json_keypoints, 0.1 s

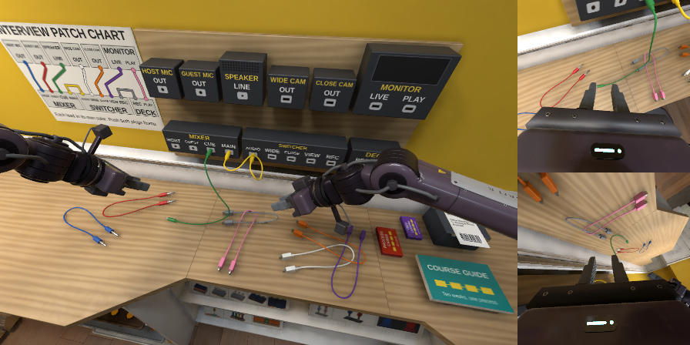R 503 -76 184, 35 62 -71, -72 66 22, 28. L 550 293 227, 47 -33 -82, -57 -82 0, 28. Base. Head -2 44. Camera 137 -3 657, 72 -3 -70, -4 -100 0
{"right": {"points": [461.6, -149.7, 268.9, 520.8, -91.7, 178.8, 486.1, -59.6, 189.7]}, "left": {"points": [493.4, 332.4, 325.2, 536.0, 273.6, 226.7, 563.4, 313.1, 226.6]}, "base": [0.0, 0.0, 0.000], "head": [-0.042, 0.768]}

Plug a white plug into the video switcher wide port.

{"right": {"points": [456.3, -152.5, 262.2, 513.4, -94.7, 170.8, 476.0, -66.4, 177.5]}, "left": {"points": [493.3, 332.6, 325.2, 535.9, 273.7, 226.7, 563.3, 313.3, 226.7]}}
